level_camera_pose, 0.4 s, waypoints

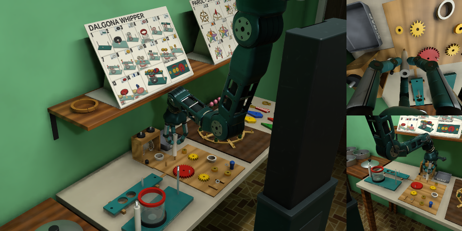R 7 794 1327, 0 100 0, 18 0 -98, 14, tips 0 -15 152, 14 8 153, -13 8 152. Base. Camera 1698, 0 45 89, 100 0 0
R502698582500600500518500402014t500500500i500500500m500500500 B500500500

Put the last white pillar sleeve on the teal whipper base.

R504689571501600499519499402000t500508496i488493494m508495496
